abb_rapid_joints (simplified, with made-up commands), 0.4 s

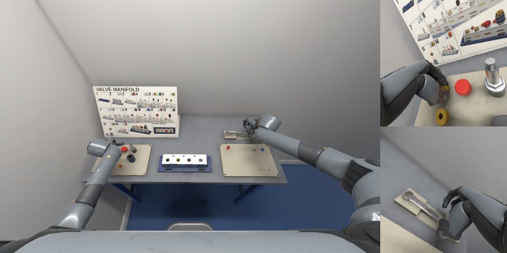R joints 34 56 -64 75 35 -29 52, 638 -350 61, -1 0 -100, 100 0 -1, 16, tips 18 24 107, 26 69 109, 6 44 75, -13 40 66. L joints 0 24 -6 79 0 -48 43, 535 441 17, 0 0 -100, -87 -50 -1, 11, tips 17 -34 122, 25 -61 124, 6 -63 124, -13 -42 57. Torso joints 868. Base. Head 0 52. Camera 126 0 753, 62 0 -78, 0 -100 0
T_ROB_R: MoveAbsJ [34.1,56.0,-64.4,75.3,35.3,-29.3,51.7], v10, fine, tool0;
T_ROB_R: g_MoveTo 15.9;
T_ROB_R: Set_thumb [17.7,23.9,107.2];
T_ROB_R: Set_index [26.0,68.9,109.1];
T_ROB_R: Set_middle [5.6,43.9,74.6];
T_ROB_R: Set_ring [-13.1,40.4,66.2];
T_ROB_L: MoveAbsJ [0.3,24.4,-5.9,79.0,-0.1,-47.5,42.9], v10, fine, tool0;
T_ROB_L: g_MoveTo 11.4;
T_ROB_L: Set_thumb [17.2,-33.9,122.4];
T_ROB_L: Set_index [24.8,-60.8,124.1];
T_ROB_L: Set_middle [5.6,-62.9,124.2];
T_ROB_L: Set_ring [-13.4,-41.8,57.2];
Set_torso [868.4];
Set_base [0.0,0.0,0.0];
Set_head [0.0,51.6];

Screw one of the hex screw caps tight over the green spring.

T_ROB_R: g_MoveTo 15.8;
T_ROB_R: Set_thumb [17.8,24.0,107.1];
T_ROB_R: Set_index [26.2,68.9,109.1];
T_ROB_R: Set_middle [5.6,44.0,74.5];
T_ROB_R: Set_ring [-13.2,40.4,66.3];
T_ROB_L: MoveAbsJ [-0.7,25.4,-5.1,84.0,1.4,-51.4,42.0], v60, fine, tool0;
T_ROB_L: g_MoveTo 0.0;
T_ROB_L: Set_thumb [18.8,-49.2,117.3];
T_ROB_L: Set_index [24.0,-53.7,121.9];
T_ROB_L: Set_middle [5.6,-54.3,121.0];
T_ROB_L: Set_ring [-13.3,-41.6,57.3];
Set_head [0.1,51.5];
